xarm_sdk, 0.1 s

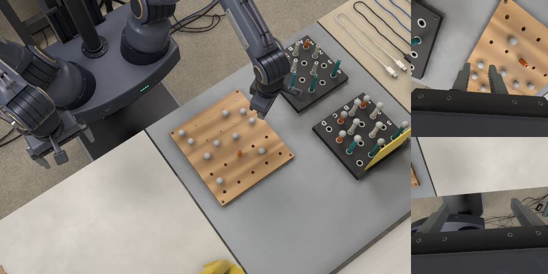R 385 -225 1060, 0 0 -100, 0 -100 0, 110. L 521 277 920, -1 0 -100, 43 -90 0, 32. Base. Camera 939 -141 2063, -36 19 -92, 56 83 -5
right.set_servo_cartesian([384.6, -224.8, 1059.6, 180.0, 0.1, 0.0])
right.set_gripper_position(850)
left.set_servo_cartesian([521.5, 277.2, 919.9, -179.8, 0.3, 25.4])
left.set_gripper_position(247)
base.move(0.0, 0.0, 0.0)

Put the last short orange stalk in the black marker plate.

right.set_servo_cartesian([384.7, -225.0, 1059.5, 180.0, 0.1, 0.0])
left.set_servo_cartesian([540.2, 224.3, 905.3, -180.0, 0.3, 25.3])
